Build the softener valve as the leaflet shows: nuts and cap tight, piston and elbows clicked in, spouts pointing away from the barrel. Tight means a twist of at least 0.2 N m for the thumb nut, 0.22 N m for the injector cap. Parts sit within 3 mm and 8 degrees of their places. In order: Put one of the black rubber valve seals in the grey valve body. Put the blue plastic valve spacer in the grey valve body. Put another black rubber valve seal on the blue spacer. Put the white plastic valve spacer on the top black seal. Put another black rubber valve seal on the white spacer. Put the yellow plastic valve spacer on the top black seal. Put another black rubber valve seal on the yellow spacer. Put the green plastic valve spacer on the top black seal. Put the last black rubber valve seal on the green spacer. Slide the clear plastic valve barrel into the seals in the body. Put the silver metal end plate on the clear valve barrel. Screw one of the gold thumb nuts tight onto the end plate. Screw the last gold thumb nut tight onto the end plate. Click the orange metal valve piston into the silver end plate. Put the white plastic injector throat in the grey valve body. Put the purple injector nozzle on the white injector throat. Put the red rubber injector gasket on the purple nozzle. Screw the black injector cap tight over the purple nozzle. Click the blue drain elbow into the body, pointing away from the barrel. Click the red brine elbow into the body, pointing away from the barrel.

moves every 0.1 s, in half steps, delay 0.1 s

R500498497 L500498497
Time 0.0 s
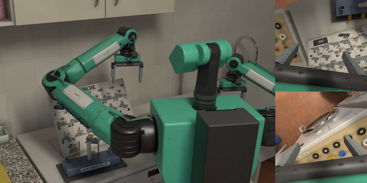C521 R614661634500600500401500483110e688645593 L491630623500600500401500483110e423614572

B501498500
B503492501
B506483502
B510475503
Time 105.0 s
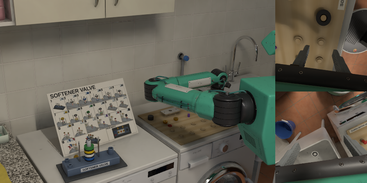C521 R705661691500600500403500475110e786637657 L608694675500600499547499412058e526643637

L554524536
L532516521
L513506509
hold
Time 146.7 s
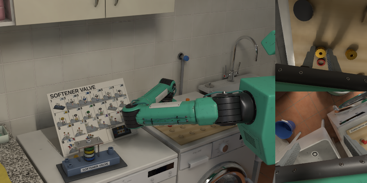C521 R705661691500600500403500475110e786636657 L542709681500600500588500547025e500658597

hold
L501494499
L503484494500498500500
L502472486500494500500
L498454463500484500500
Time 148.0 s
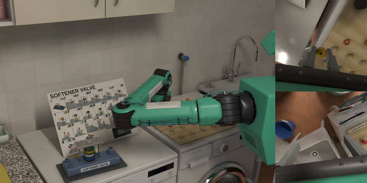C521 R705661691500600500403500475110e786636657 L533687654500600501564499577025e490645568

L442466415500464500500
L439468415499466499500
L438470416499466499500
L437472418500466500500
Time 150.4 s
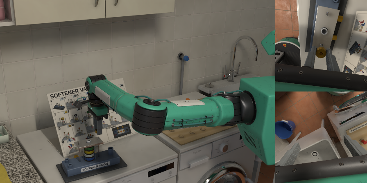C521 R705661691500600500403500475110e786636657 L461671579500600500453500588025e511613500

L501508499
L501508499
L501508499
L504508498
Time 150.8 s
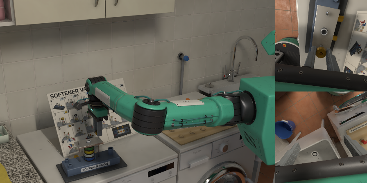C521 R705661691500600500403500475110e786636657 L461673579500600500453500589025e511613500

L504508498
L501508499
L501508499
L501508499
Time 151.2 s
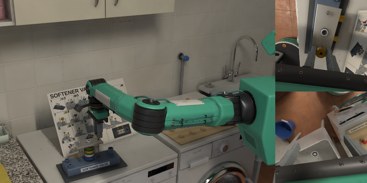C521 R705661691500600500403500475110e786636657 L461675579500600500454500589025e511613500

L501510499
L503496500
hold
hold
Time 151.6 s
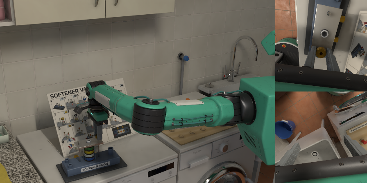C521 R705661691500600500403500475110e786636657 L461676579500600500454500589025e511613500

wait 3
L503498500
L503502500
L503504500
L503506500
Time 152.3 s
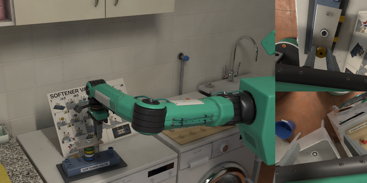C521 R705661691500600500403500475110e785636657 L461676579500600500453500589025e511613500

L503508500
L503506500
L503504500
hold
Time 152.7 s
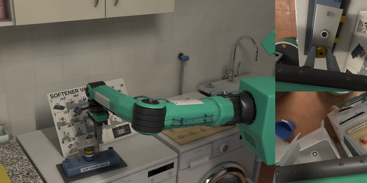C521 R705661691500600500403500475110e785636657 L461678579500600499453500589025e511613500

hold
hold
L504502501501546501500
L504502501501590501500e499510499
L503502500501606501500
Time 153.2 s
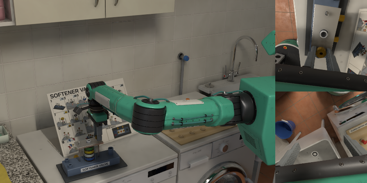C521 R705661691500600500403500475110e785636657 L460678579500600500466500594025e511613500

L504502498501608501500
L504502498501608501500e499512499
L504502498500608500500
L504502498500608500500
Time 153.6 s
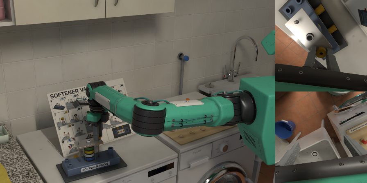C521 R705661691500600500403500475110e786636657 L460678579499600500543500590025e511615500

L504502498500608500500e499512499
L504502498500608500500
L503502497500608500500
L503502497501608501500e500512497
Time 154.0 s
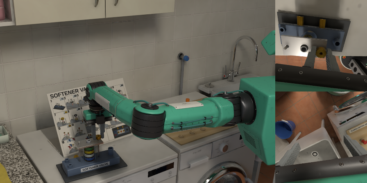C521 R705661691500600500403500475110e786636657 L461678579500600500595500531025e510617500

L503502497501608501500
L503502497500610503500
L500502497499608501500
L500502497499608501500e497512500
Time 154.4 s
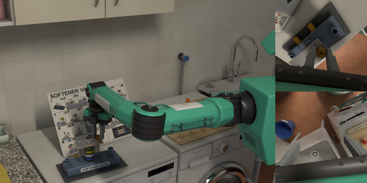C521 R705661691500600500403500475110e786636657 L461678579500600500588500452025e510618499

L500502497500608503500
L500502497501608501500
L500502497501608501500e499506501
L500502497500608503500
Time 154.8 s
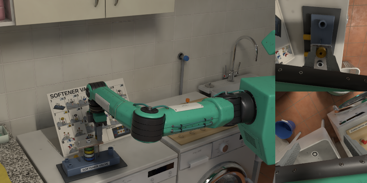C521 R705661691500600500403500475110e786636657 L461678579500600500526500403025e510620499

L500502500500610503500
L500502500501610501500e499510499
L500502500501602501500
L500502500501564501500
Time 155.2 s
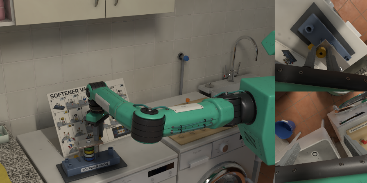C521 R705661691500600500403500475110e785636657 L461678579500600500448500415025e510621499

hold
hold
hold
L501498499500500500500
hold
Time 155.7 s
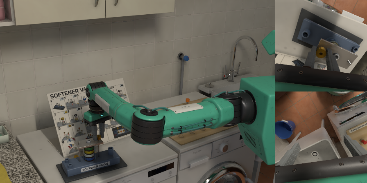C521 R705661691500600500403500475110e786636657 L461678579500600500426500433025e510621499

hold
hold
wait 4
L501498499500500500514
L501498499500500500511
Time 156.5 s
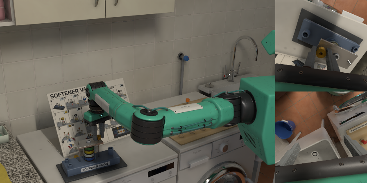C521 R705661691500600500403500475110e786636657 L461678579500600500426500433025e510621499

hold
hold
L503498497501490501500
L501500499501450501500
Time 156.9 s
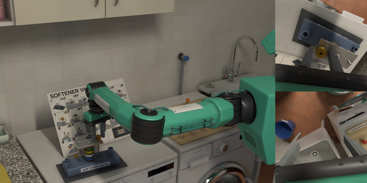C521 R705661691500600500403500475110e786636657 L461678579500600500427500432036e510621499

L500502500500410500500e499500501
L501500501500394497500
L503498500500392497500
L501498499500390500500e500496500
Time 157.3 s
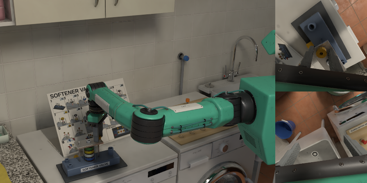C521 R705661691500600500403500475110e786636657 L461679579500600500483500401036e510621499

L501498499500390500500
L501498499501390499500
L503498497501390499500e499494504
L503498497499390499500
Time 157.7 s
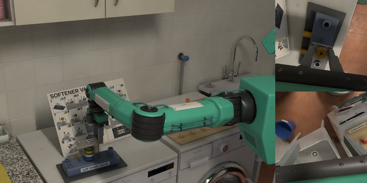C521 R705661691500600500403500475110e786636657 L461679579500600500562500421036e510619499

L501498499499390499500e500498500
L503498500500390500500
L503498500501392499500
L501498499501390499500e499494504
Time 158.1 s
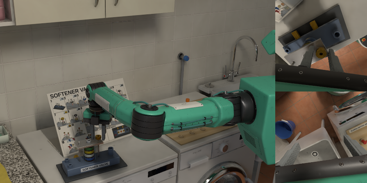C521 R705661691500600500403500475110e786636657 L461679579500600500600500493036e510618500

L501496499500390500500
L501496499500390500500e500498500
L503498497499392499500
L501500499500390497500
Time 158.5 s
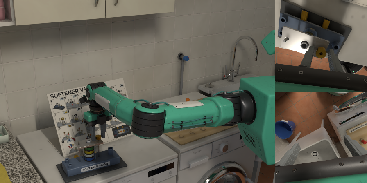C521 R705661691500600500403500475110e786636657 L461678579500600500573500569036e511616500

L501498499500396500500e499492504
L501496499500424500500
L503496500500452500500
L501498499500462500500
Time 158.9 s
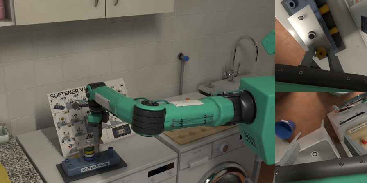C521 R705661691500600500403500475110e786636657 L461679579500600500519500598036e511614500

L501498499500464500500
L503498497500464500500e500500500
L503498497500458500500
L501498499500432500500e499500501
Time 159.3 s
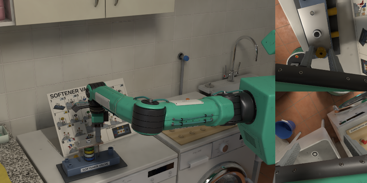C521 R705661691500600500403500475110e786636657 L461679579500600500487500599036e511614500

L501498499501404499500
L501498499501392499500
L503498497499390499500e499492504
L503498500499390499500
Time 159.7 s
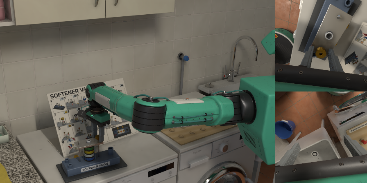C521 R705661691500600500403500475110e786636657 L461679579500600500425500566036e511612500

L503498500501390499500e499494504
L501496499501390499500
L501496499500402500500
L503498497499442499500
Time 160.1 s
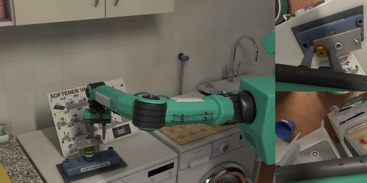C521 R705661691500600500403500475110e786636657 L461679579500600500400500499036e511610501

Le499508499
L501498499
L501498499500500500476
hold
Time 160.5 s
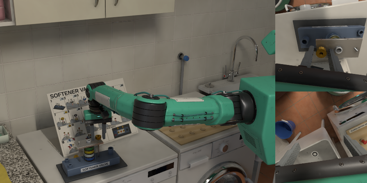C521 R705661691500600500403500475110e786636657 L461679579500600500403500474036e511610501

hold
hold
L501498499501510501500
L501498499501552501500
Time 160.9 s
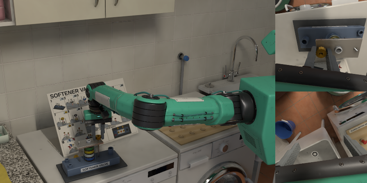C521 R705661691500600500403500475110e786636657 L461679579500600500403500474025e511610501

L501498499501592501500
L501498499500608503500e497512500
L501498499500608503500
L501498499500610503500
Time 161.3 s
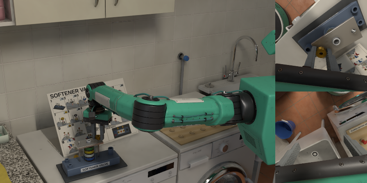C521 R705661691500600500403500475110e786636657 L461679579500600500405500530024e511611501

L501498499501610501500e497510500
L501498499501610501500
L501498499503610503500e499510499
L501498499503610503500
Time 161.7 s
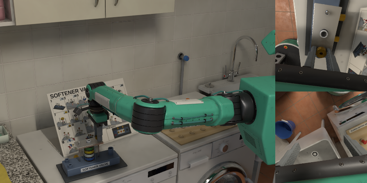C521 R705661691500600500403500475110e786636657 L461679579501600499467501595024e511613501

L501498499503610503500e499514499
L501500499501610501500
L501500499501604501500
L501500499501576501500
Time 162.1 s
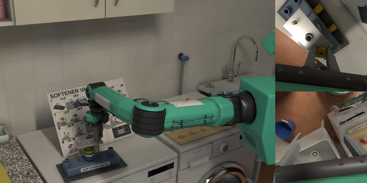C521 R705661691500600500403500475110e786636657 L461679579500600500538500592024e510615500

L501500499501550501500e500508497
L501500499500540500500
L501500499500536500500
L501500499500536500500
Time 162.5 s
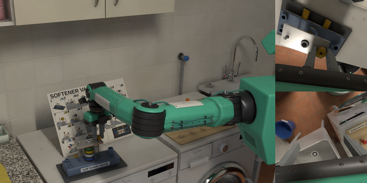C521 R705661691500600500403500475110e786636657 L461679579500600500578500563024e510616500

L501500499501544501500
L501500499501570501500e500510497
L501500499501596501500
L501500499500608503500
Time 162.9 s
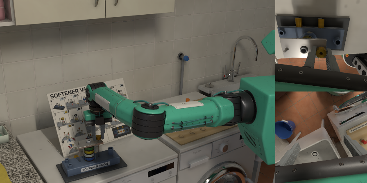C521 R705661691500600500403500475110e786636657 L461679579500600500597500523024e510617499

L501500499500610503500e496508504
L501500499500608503500
L503500500501610501500
L503500500501610501500e499512499
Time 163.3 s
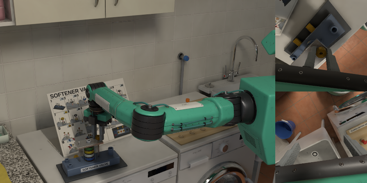C521 R705661691500600500403500475110e786636657 L461679579500600500583500444024e510618499

L503500500500610503500
L501500499500610503500
L501500499501612501500e499506501
L501500499500610500500
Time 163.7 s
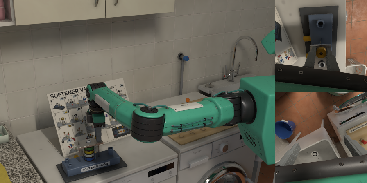C521 R705661691500600500403500475110e786636657 L461679579500600500514500401024e510619499

L503500500501610501500
L503500500501610501500e500510497
L501500499501600501500
L501500499500560500500
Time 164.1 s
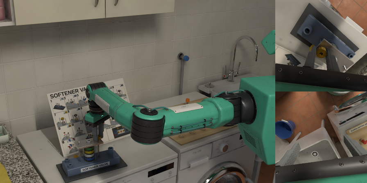C521 R705661691500600500403500475110e786636657 L461679579500600500437500422024e510621499

hold
hold
L501500499500500500514
L501500499500500500512
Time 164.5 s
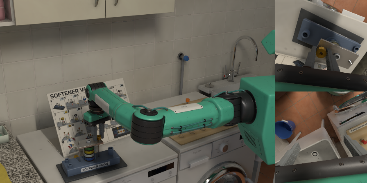C521 R705661691500600500403500475110e786636657 L461679579500600500425500434024e510621499

hold
hold
hold
L503496497500470500500
L503498497500426500500e501498499
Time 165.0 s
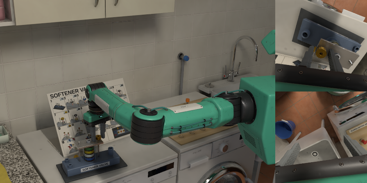C521 R705661691500600500403500475110e786636657 L461679579500600500425500434036e510621499

L501498499500398500500
L501498499500390500500e500498500
L503498500501390499500
L503498500501390499500
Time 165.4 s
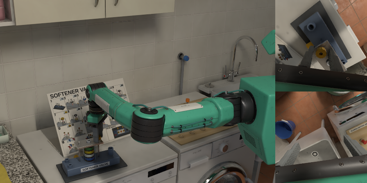C521 R705661691500600500403500475110e786636657 L461679579500600500482500402036e510620499

L501496499499390499500e497494506
L501496499499390499500
L501498499501390499500e500498500
L503498497501390499500
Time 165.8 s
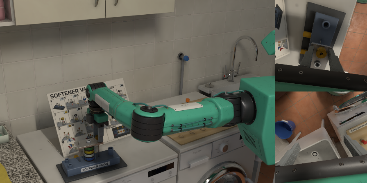C521 R705661691500600500403500475110e786636657 L461679579500600500561500421036e510619500

L503498497500390500500e500498500
L501498499499390499500
L501498501501390499500
L503498500500390500500e499492504
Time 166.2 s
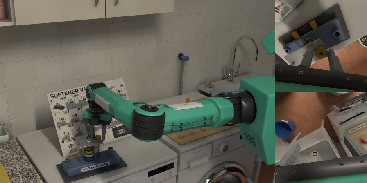C521 R705661691500600500403500475110e786636657 L461679579500600500600500492036e510618500

L503498497500390500500
L501498499500390500500e500498500
L501496499500390497500
L501498499500390497500
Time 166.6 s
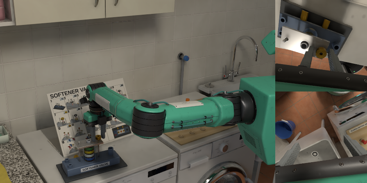C521 R705661691500600500403500475110e786636657 L461679579500600500573500568036e511616500

L501498499500390500500e500492503
L503498500500390500500
L503496500500390500500e499492504
L503496497499390499500
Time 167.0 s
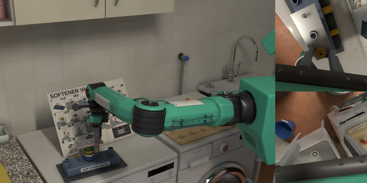C521 R705661691500600500403500475110e786636657 L461679579500600500509500600036e511614500

L503498497500390497500e499492504
L501498499501390499500
L501498499500390500500e499492504
L501498499499390499500
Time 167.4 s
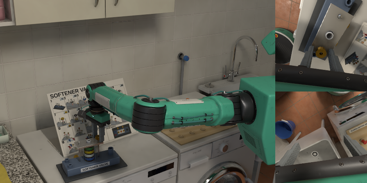C521 R705661691500600500403500475110e786636657 L461679579500600500432500574036e511612500

L501498499500390497500e499492504
L501498499500390500500
L503498497500418500500e501498499
L503498497500464500500
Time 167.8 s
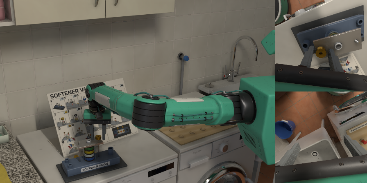C521 R705661691500600500403500475110e786636657 L461679579500600500400500499036e511609501

hold
L501498499500500500476
hold
hold
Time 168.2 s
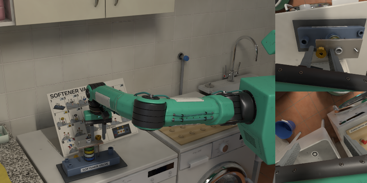C521 R705661691500600500403500475110e786636657 L461679579500600500404500473036e511610501

hold
hold
L501498499500530500500
L501498499500574500500
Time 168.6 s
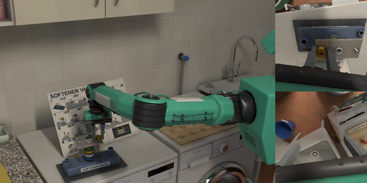C521 R705661691500600500403500475110e786636657 L461679579500600500403500475024e511610501

L501498499501602501500
L501498499501608501500e497512500
L501498499500610503500
L501498499500610503500e497512500
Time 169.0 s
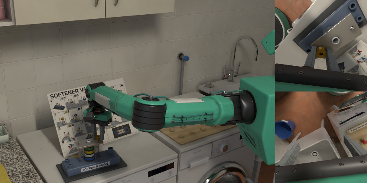C521 R705661691500600500403500475110e786636657 L461679579501600500408500539024e511611501

L501498499501610501500
L501498499501610501500e497512500
L501498499500610503500
L501498499502610504500e499512499
